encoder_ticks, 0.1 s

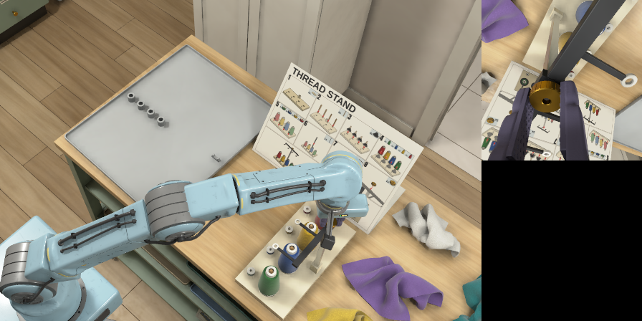R joints 46 48 17 51 -44 99 -107, 563 -414 296, -1 0 -100, -69 72 0, 24. Torso joints 590. Base. Camera -21 -639 1464, 42 34 -84, 66 -75 2
2575,2599,2245,2624,1548,3180,826,24,590,0,0,2048

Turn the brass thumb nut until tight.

2547,2600,2188,2615,1592,3181,1103,0,590,0,0,2048
